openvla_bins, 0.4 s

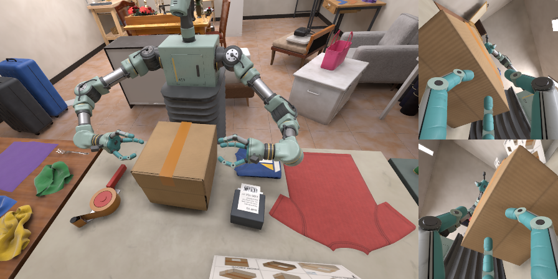R -308 22 776, 98 9 -17, 6 70 71, 74, tips 0 -50 147, 37 21 147, -36 21 146. L 50 34 698, -98 -6 19, -9 -70 -71, 61, tips 0 41 146, 33 -19 146, -32 -19 146. Base. Camera 1561, -7 -70 -71

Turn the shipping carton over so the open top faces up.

144 142 139 127 133 121 99 128 131 128 127 128 128 128 127 128 118 149 152 129 121 134 115 128 128 128 131 126 129 124 126 129 128 128 128
